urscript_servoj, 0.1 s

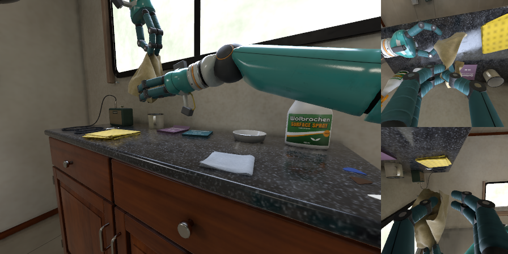R joints 100 4 -49 70 86 -34 -117, 465 380 973, -2 98 -22, -100 -3 0, 25, tips 0 -21 145, 12 21 146, -12 20 146. L joints 135 96 -73 82 -70 108 103, 506 411 1107, 17 -14 -97, 18 98 -11, 0, tips 0 4 141, 12 -7 144, -12 -6 144. Torso joints 360. Head 33 8. Camera 170 51 941, 83 54 -14, 55 -84 0
servoj([1.7515, 0.0658, -0.8550, 1.2168, 1.4971, -0.5951, -2.0502]) # right
rq_move(205) # right
set_thumb([0.000, -0.021, 0.145]) # right
set_index([0.012, 0.021, 0.146]) # right
set_middle([-0.012, 0.020, 0.146]) # right
servoj([2.3606, 1.6748, -1.2745, 1.4343, -1.2149, 1.8807, 1.7999]) # left
rq_move(255) # left
set_thumb([0.000, 0.004, 0.141]) # left
set_index([0.012, -0.007, 0.144]) # left
set_middle([-0.012, -0.006, 0.144]) # left
set_torso([0.360])
set_head([0.5777, 0.1387])

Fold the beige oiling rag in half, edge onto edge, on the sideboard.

servoj([1.7607, 0.0442, -0.8543, 1.1870, 1.4972, -0.5895, -2.0598]) # right
rq_move(238) # right
set_thumb([0.000, -0.014, 0.142]) # right
set_index([0.012, 0.015, 0.144]) # right
set_middle([-0.012, 0.015, 0.144]) # right
set_thumb([0.000, -0.013, 0.131]) # left
set_index([0.012, 0.009, 0.136]) # left
set_middle([-0.012, 0.008, 0.137]) # left
